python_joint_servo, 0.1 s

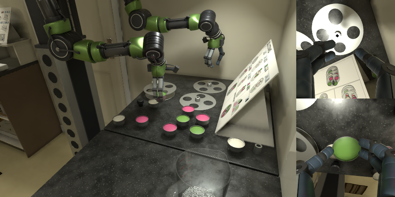R joints -13 3 91 40 -93 93, 462 -59 959, 1 0 -100, 23 -97 0, 45, tips 0 -31 145, 12 31 146, -12 31 147. L joints 2 20 74 -33 -71 -123, 630 295 988, 0 0 -100, 58 81 0, 37, tips 0 27 145, 12 -27 146, -12 -27 146. Torso joints 822. Base. Camera 771 -762 1353, -41 78 -48, 90 43 -7
right.servo_j([-0.231, 0.060, 1.597, 0.696, -1.628, 1.623])
right.gripper.move(0.045)
right.move_thumb(0.000, -0.031, 0.145)
right.move_index(0.012, 0.031, 0.146)
right.move_middle(-0.012, 0.031, 0.147)
left.servo_j([0.032, 0.347, 1.300, -0.573, -1.234, -2.143])
left.gripper.move(0.037)
left.move_thumb(0.000, 0.027, 0.145)
left.move_index(0.012, -0.027, 0.146)
left.move_middle(-0.012, -0.027, 0.146)
torso.move(0.822)
base.move(0.000, 0.000, 0.000)

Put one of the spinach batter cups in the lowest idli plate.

right.servo_j([-0.339, -0.021, 1.692, 0.698, -1.604, 1.677])
right.gripper.move(0.030)
right.move_thumb(0.000, -0.019, 0.142)
right.move_index(0.012, 0.021, 0.144)
right.move_middle(-0.012, 0.020, 0.145)
left.servo_j([0.032, 0.348, 1.298, -0.573, -1.233, -2.142])
left.move_thumb(0.000, 0.028, 0.146)
left.move_index(0.012, -0.026, 0.146)
left.move_middle(-0.012, -0.026, 0.146)
